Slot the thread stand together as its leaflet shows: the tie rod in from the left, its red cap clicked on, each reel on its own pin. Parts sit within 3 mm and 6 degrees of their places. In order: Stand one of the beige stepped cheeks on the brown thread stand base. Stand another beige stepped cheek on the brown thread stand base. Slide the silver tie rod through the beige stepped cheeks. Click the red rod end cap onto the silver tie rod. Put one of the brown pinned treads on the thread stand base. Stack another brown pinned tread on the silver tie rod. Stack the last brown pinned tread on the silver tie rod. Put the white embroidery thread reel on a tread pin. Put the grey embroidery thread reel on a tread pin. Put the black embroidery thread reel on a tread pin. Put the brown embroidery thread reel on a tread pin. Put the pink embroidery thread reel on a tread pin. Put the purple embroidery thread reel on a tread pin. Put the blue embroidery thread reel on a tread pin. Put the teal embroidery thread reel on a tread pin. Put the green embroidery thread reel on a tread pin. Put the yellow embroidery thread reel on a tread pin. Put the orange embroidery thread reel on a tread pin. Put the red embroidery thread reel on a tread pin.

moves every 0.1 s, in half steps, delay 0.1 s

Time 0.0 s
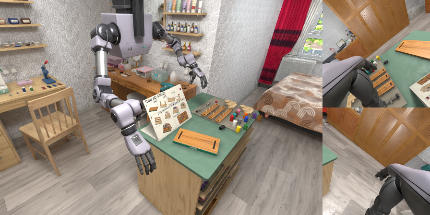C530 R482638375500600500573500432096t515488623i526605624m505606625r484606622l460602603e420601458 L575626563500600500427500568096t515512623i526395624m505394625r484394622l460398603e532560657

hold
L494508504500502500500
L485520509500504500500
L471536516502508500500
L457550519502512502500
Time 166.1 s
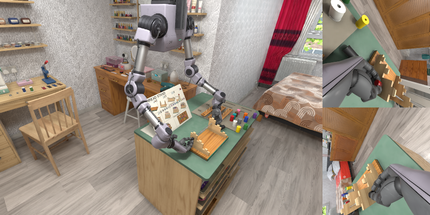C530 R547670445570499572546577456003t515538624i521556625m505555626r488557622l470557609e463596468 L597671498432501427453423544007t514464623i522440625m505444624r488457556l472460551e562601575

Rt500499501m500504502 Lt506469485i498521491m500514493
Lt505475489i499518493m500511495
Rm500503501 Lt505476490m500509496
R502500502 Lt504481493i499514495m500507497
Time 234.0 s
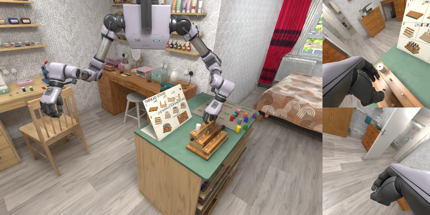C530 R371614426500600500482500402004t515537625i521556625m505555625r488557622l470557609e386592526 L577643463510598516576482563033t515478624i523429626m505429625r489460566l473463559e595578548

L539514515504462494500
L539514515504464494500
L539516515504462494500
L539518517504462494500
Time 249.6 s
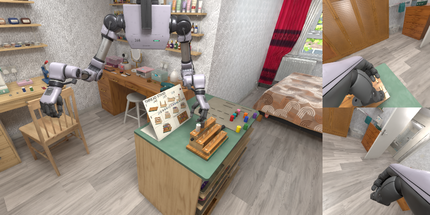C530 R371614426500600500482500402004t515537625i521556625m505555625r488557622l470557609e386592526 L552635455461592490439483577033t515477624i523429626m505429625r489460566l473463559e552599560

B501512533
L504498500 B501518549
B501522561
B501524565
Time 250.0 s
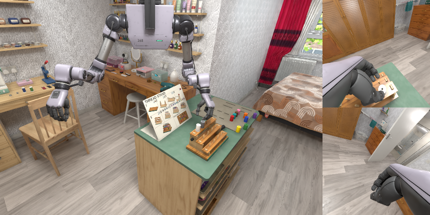C530 R388614416500600500491500400004t515537625i521556625m505555625r488557622l470557609e393592517 L565635462462592486432483571033t515477624i523429626m505429625r489460566l473463559e555599567

B501524565
B501521557
B501517547
B501511531
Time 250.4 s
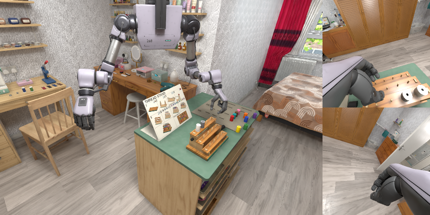C530 R426614401500600500510500401004t515537625i521556625m505555625r488557622l470557609e412592501 L592634479465592479420483557033t515477624i523429626m505429625r489460566l473463559e562599581

B501505514
B501504511
B503507522
B506513539
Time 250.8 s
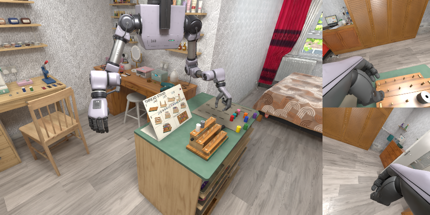C530 R440614397500600500517500401004t515537625i521556625m505555625r488557622l470557609e420592496 L599634486467591477416483551033t515477624i523429626m505429625r489460566l473463559e563599585

B508518554
B509522564
B509523567
B509522563
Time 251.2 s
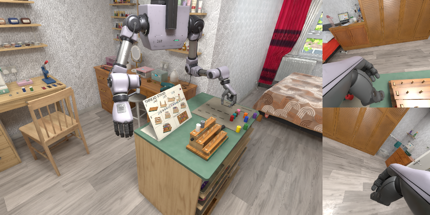C530 R472614390500600500532500405004t515537625i521556625m505555625r488557622l470557609e437592485 L616634502471592472409483538033t515477624i523429626m505429625r489460566l473463559e566599594

B508519555
B506514542
B503508525
hold
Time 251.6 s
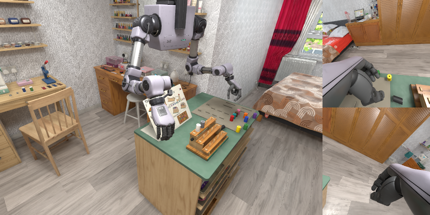C530 R509614388500600500547500412004t515537625i521556625m505555625r488557622l470557609e459592475 L633634522476592468404483523033t515477624i523429626m505429625r489460566l473463559e567599605

hold
hold
hold
hold
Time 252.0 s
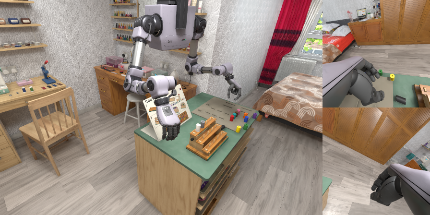C530 R512614388500600500548500412004t515537625i521556625m505555625r488557622l470557609e460592474 L634634524476592468404483521033t515477624i523429626m505429625r489460566l473463559e567599606

Lt500501500
Lt500506501i501493501m500506497
Lt500517502i502482502m500520483
Lt500527500i502475501m500524467
Lt500528498i502476498m500518460
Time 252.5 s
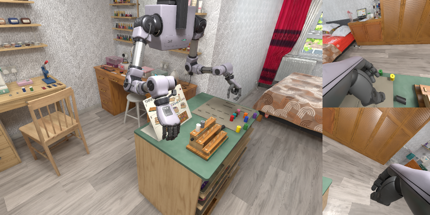C530 R512614388500600500548500412004t515537625i521556625m505555625r488557622l470557609e460592474 L634634524476592468404483521040t515484626i523420627m505439619r489460566l473463559e567599606

Li501485497m500508472
Lm500501486
Lm500500493
hold
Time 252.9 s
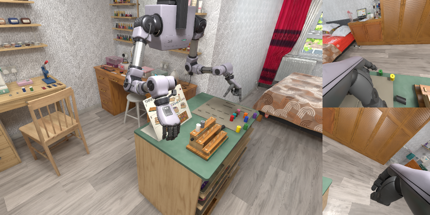C530 R512614388500600500548500412004t515537625i521556625m505555625r488557622l470557609e460592474 L634634524476592468404483521070t515511623i526396625m505457578r489460566l473463559e567599606

L500506498498502500500
L497520492496508502500
L495540484492514505500
L490560477488522505500
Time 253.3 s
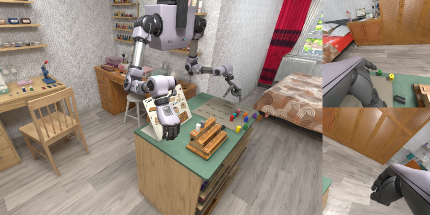C530 R512614388500600500548500412004t515537625i521556625m505555625r488557622l470557609e460592474 L633636523475591467405482524071t515512623i526396625m505456575r489460566l473463559e567599606

L488574473484528505500t500494502i500502501
L488582471482528505500t500490501i499506501
L486588471480528507500t500488501i499509501
L482588473480528505500t500489500i499510500
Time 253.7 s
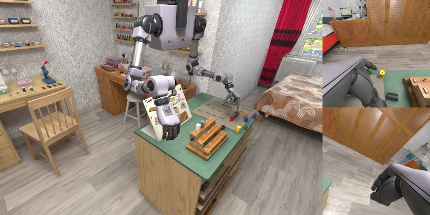C530 R512614388500600500548500412004t515537625i521556625m505555625r488557622l470557609e460592474 L631652517464586464412482543064t515506625i525399626m505456574r489460566l473463559e570599605

L482588475480528503500t500490500i499509500
L478592475480526503500t500490500i499509500
L480584477484522503500t500489500i499510500
L483566483490512503500t500489500i499510500
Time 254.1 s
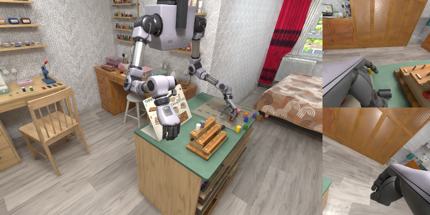C530 R512614388500600500548500412004t515537625i521556625m505555625r488557622l470557609e460592475 L626671511453579460424486563043t515493625i524412626m505456574r489460566l473463559e575601599

L487546489t500492500i499510500
L494524496t500498499i500505499
Lt500505500i500501500
Lt500502500i500502500
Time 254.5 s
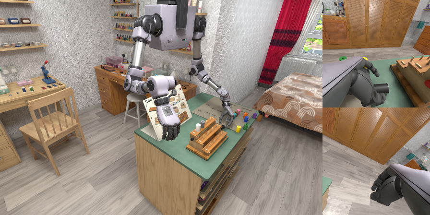C530 R512614388500600500548500412004t515537625i521556625m505555625r488557622l470557609e460592474 L623682509450576460427488568027t515482624i523424626m505456574r489460566l473463559e578601592

Lt500497500
Lt501484498i499515497m500500498r500500499l500500499
Lt500499500i500501500m500500499r500500501l500500501
L496512498500502500500t499501500m500500501r500500501l500500501
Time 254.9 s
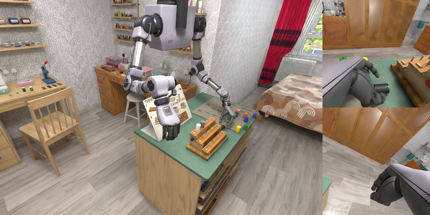C530 R512614388500600500548500412004t515537625i521556625m505555625r488557622l470557609e460592474 L623682509450577460427488568022t515480624i523429625m505456574r489460565l473463559e578601592

L492528497t499505501m500500501
L489534493500502500500
L491532493
L496520496
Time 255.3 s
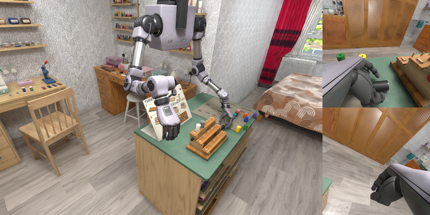C530 R512614388500600500548500412004t515537625i521556625m505555625r488557622l470557609e460592474 L621687508449576460428488569025t515481625i523426626m505456574r489460566l473463560e579602589

hold
hold
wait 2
Lt500495500i499503500
Lt500492500i499507500
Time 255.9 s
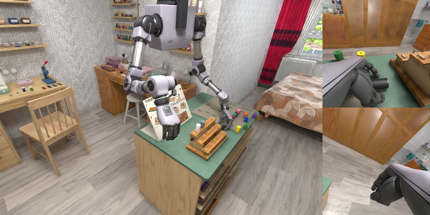C530 R512614388500600500548500412004t515537625i521556625m505555625r488557622l470557609e460592474 L621689508449577460428488569025t515481625i523426626m505456574r489460566l473463560e579602587

Li499510500
Lt500494500i499506500
Lt500495500i499505500
Lt501497499i500504499
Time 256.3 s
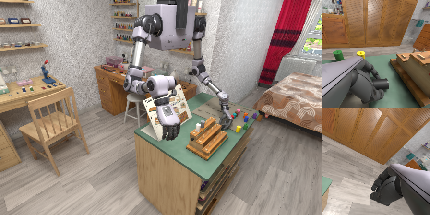C530 R512614388500600500548500412004t515537625i521556625m505555625r488557622l470557609e460592474 L621689508449577460428488569013t515474625i522434626m505456574r489460566l473463560e579602587

Lt501493498i499508497m500500498r500500498l500500498
Lt501489497i499512496m500500497r500500497
L500498500t501488497m500500497r500500497l500500497
L500488500t502487497m500500497r500500497
